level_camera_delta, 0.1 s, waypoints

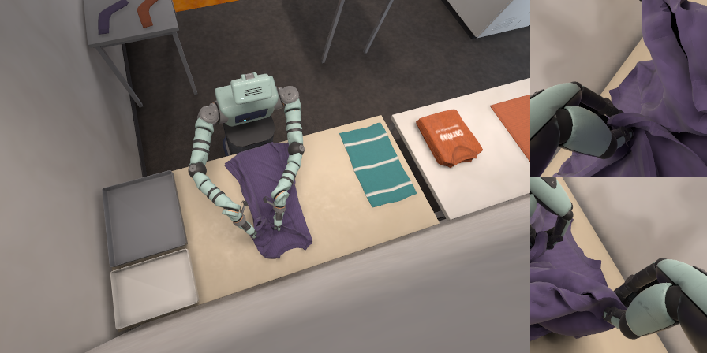R -33 1322 173, 12 98 -13, 66 -18 -73, 0, tips 15 37 102, 18 50 105, 5 49 105. L 99 1382 216, 1 98 -21, -2 21 98, 0, tips 16 -41 101, 19 -51 106, 4 -44 103. Base. Camera 1430, 2 94 34, 100 -3 0

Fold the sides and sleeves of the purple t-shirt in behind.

R500500500500501500500t503526484i499477489m499490495 L516513509501500500500t502476484i497524488m500507496 B501500500
